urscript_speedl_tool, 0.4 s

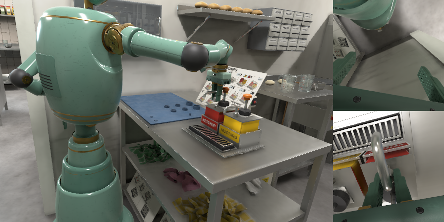R 239 256 991, 0 100 0, -48 1 88, 19. L -532 561 1263, -1 100 2, -99 -1 17, 110. Base. Camera 1271, 2 32 95, 100 -5 0

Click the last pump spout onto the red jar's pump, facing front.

speedl(in_tool([-0.002, -0.006, 0.028, -0.02, -0.01, 0.02]), a=5) # right
rq_move(253) # right
speedl(in_tool([0.000, 0.000, 0.000, 0.00, 0.00, 0.00]), a=5) # left
rq_move(0) # left
set_base([0.000, 0.000, 0.000])
